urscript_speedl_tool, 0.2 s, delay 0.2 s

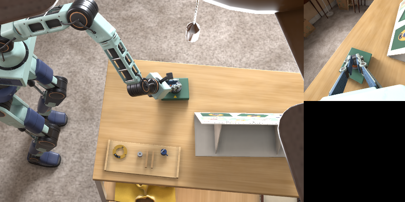R 124 1921 920, 54 74 40, 60 -1 -80, 15. Camera 2807, 1 92 40, 100 -1 0

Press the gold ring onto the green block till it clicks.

speedl(in_tool([0.015, 0.022, -0.140, 0.03, -0.02, -0.03]), a=5)
rq_move(227)
